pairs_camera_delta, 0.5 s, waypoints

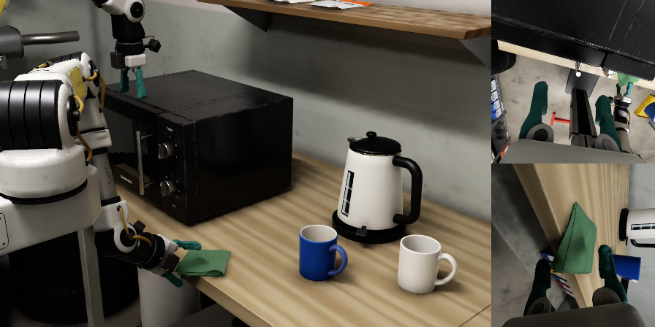R -129 215 1308, 62 36 69, 45 -89 5, 72. L -272 -176 1469, 0 93 36, 64 27 -71, 72. Camera 1552, 0 -93 -36

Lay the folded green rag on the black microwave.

R: position x=+0 y=+0 z=+0 rotation rx=-0.2 ry=+0.0 rz=+0.0 grip=-48 | L: position x=+0 y=+0 z=+0 rotation rx=+0.1 ry=+0.0 rz=+0.0
